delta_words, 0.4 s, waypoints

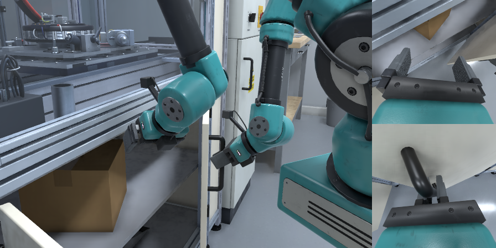R 93 392 925, -75 59 30, 38 0 93, 14. L -82 270 746, -43 65 62, 86 11 49, 94. Camera 607, 0 29 96, 100 0 0

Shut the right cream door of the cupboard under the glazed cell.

R left 83 away 7 cw 3 tipleft 1 close 13 L left 4 up 5 near 3 tipaway 0
